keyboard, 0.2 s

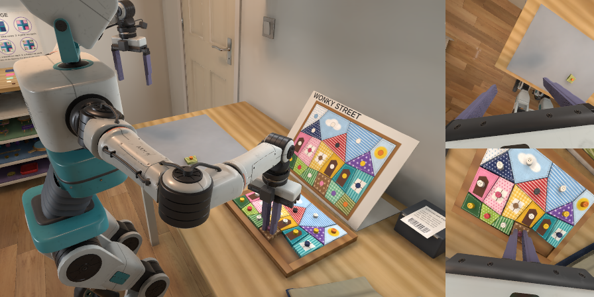R 131 635 626, 0 100 0, 80 0 -60, 13. L -355 406 1211, 0 100 0, 92 0 -40, 128. Base. Camera 1451, 0 52 86, 100 0 0

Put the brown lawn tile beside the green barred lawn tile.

R> a1 r1 w1 x12
